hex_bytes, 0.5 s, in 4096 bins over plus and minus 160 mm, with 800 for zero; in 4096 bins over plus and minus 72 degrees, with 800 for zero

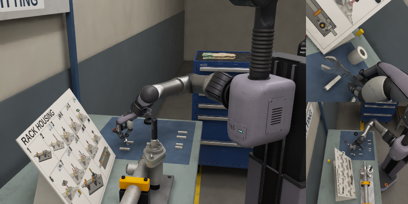R -114 535 1168, 0 100 0, -100 0 5, 0, tips 14 42 101, 20 43 104, 6 43 103, -9 36 47. Base. Camera 572, 0 31 95, 100 1 0

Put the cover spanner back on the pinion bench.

8477C87A38A37DF878FE2800800800800800800800800800800800800800800800
